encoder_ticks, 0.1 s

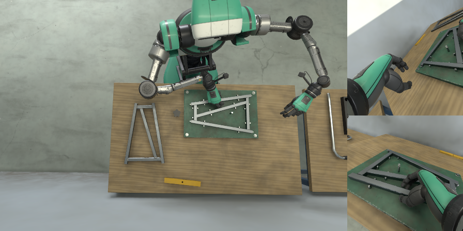R joints 99 36 -94 134 35 -76 119, 435 56 41, 9 48 -88, 100 -8 6, 24, tips 15 26 125, 24 65 126, 6 66 125, -10 43 56, -22 41 51. L joints 116 80 -93 86 139 -57 -56, 584 357 169, 27 -32 -91, -58 70 -42, 36, tips 15 -21 124, 23 -72 126, 6 -73 126, -10 -41 66, -21 -40 59. Torso joints 150. Base. Camera 618 -287 1200, -12 3 -99, 19 98 0
3180,2459,984,3578,2451,1187,3407,24,15,26,125,24,65,126,6,66,125,-10,43,56,-22,41,51,3369,2963,995,3025,3633,1398,1407,36,15,-21,124,23,-72,126,6,-73,126,-10,-41,66,-21,-40,59,150,0,0,2048

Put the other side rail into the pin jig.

3212,2469,1032,3584,2526,1168,3376,37,15,21,125,24,72,126,6,75,125,-10,41,63,-22,39,56,3369,2964,995,3026,3632,1398,1407,36,15,-21,124,23,-72,126,6,-73,126,-10,-41,66,-21,-39,58,150,0,0,2048
